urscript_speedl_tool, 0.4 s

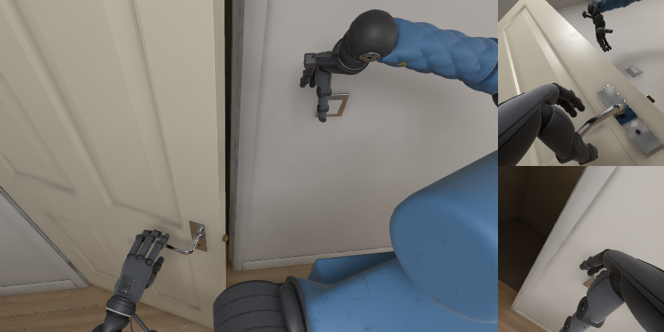R 168 414 556, 0 100 0, -13 0 99, 96, tips 17 -13 122, 29 106 124, 6 107 125, -18 107 121. L -184 750 349, 27 42 86, -13 91 -40, 61, tips 17 -8 124, 27 -86 125, 6 -86 124, -16 -85 121. Camera 1777, 4 76 65, 100 -5 0

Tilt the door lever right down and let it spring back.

speedl(in_tool([0.000, 0.000, 0.000, 0.00, 0.00, 0.00]), a=5) # right
rq_move(0) # right
set_thumb([0.000, 0.000, 0.000]) # right
set_index([0.000, 0.000, 0.000]) # right
set_middle([0.000, 0.000, 0.000]) # right
set_ring([0.000, 0.000, 0.000]) # right
speedl(in_tool([0.001, -0.014, 0.045, 0.00, 0.00, 0.00]), a=5) # left
rq_move(140) # left
set_thumb([-0.002, 0.000, 0.001]) # left
set_index([0.000, 0.012, 0.000]) # left
set_middle([0.000, 0.015, 0.000]) # left
set_ring([0.001, 0.014, 0.000]) # left
